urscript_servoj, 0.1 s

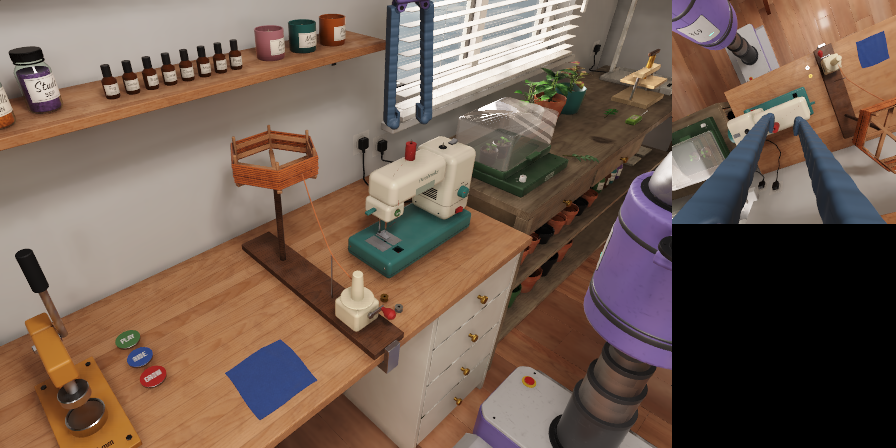R joints -24 23 102 -5 57 56, 615 226 1178, -1 -8 -100, 48 87 -8, 51. Torso joints 273. Camera -84 1088 1616, 61 -55 -57, -67 -74 0
servoj([-0.4167, 0.4019, 1.7807, -0.0849, 1.0018, 0.9697])
rq_move(186)
set_torso([0.273])

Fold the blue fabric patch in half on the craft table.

servoj([-0.5144, 0.3992, 1.7853, -0.1183, 1.0030, 0.9411])
rq_move(182)
